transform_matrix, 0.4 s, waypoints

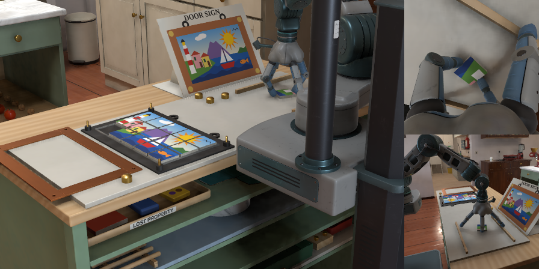R 511 -342 828, 1 1 -100, -34 -94 -1, 51, tips 0 -38 156, 117 0 144, 0 33 155, -116 0 145. Base. Camera -837 1086 1493, 72 -58 -38, -64 -77 -2
matrix: 0.940 -0.342 0.006 0.511 -0.342 -0.940 0.006 -0.342 0.004 -0.008 -1.000 0.828; gripper: 0.051; thumb: 0.000 -0.038 0.156; index: 0.117 0.000 0.144; middle: 0.000 0.033 0.155; ring: -0.116 0.000 0.145
base: 0.000 0.000 0.000

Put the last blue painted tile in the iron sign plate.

matrix: 0.939 -0.345 0.001 0.510 -0.345 -0.939 0.002 -0.343 0.000 -0.002 -1.000 0.827; gripper: 0.037; thumb: 0.000 -0.031 0.154; index: 0.109 0.000 0.150; middle: 0.000 0.026 0.153; ring: -0.105 0.000 0.152
base: 0.000 0.000 -0.001
